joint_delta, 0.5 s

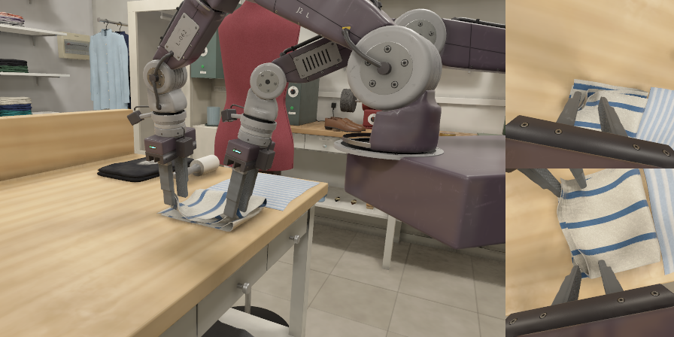R joints -64 72 43 -4 52 22, 326 332 900, 14 17 -97, 69 -72 -3, 34. L joints 39 51 88 14 38 -6, 435 441 900, 14 -8 -99, 69 -71 16, 34. Torso joints 708. Camera -385 535 1154, 93 -31 -22, -31 -95 4

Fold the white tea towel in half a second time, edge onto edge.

R478485490497509524511 L529469509489524483511
